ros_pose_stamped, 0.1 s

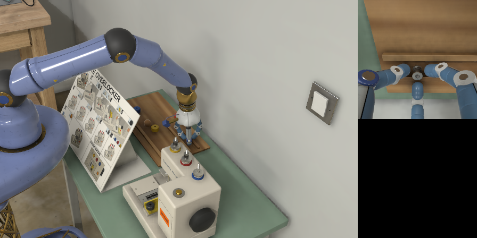R 598 -211 31, 10 -3 -99, 68 73 5, 25, tips 0 -21 146, 17 11 146, -17 10 146. Base. Camera -288 -1024 1037, 57 56 -61, 72 -69 4
pose: {position: {x: 0.5975, y: -0.2108, z: 0.0306}, orientation: {x: 0.369, y: 0.928, z: 0.006, w: 0.052}}
gripper: {position: 0.0248}
thumb: {thumb_x: 0.0000, thumb_y: -0.0208, thumb_z: 0.1462}
index: {index_x: 0.0173, index_y: 0.0107, index_z: 0.1461}
middle: {middle_x: -0.0172, middle_y: 0.0105, middle_z: 0.1463}
base: {forward: 0.0000, left: 0.0000, turn_left: 0.000}

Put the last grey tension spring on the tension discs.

pose: {position: {x: 0.5974, y: -0.2107, z: 0.0299}, orientation: {x: 0.369, y: 0.928, z: 0.006, w: 0.053}}
gripper: {position: 0.0224}
thumb: {thumb_x: 0.0000, thumb_y: -0.0188, thumb_z: 0.1462}
index: {index_x: 0.0168, index_y: 0.0103, index_z: 0.1460}
middle: {middle_x: -0.0153, middle_y: 0.0095, middle_z: 0.1463}
